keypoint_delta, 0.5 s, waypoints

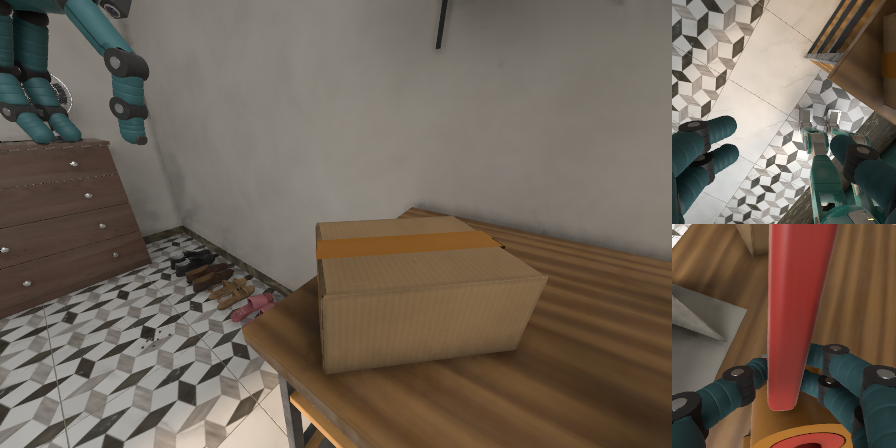R 547 41 150, -57 77 28, 29 -13 95, 15, tips 0 -18 144, 12 16 145, -12 14 147. L -229 4 234, 0 100 0, 99 0 -14, 68, tips 0 43 146, 12 -42 146, -12 -41 147. Base. Head 8 24. Camera 265, 0 41 91, 100 0 0

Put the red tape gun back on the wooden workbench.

R546531490526518487510522460t500525488i500478490m500480491 L499501500505499499496499501t500500500i500500499m500499500 B500500500
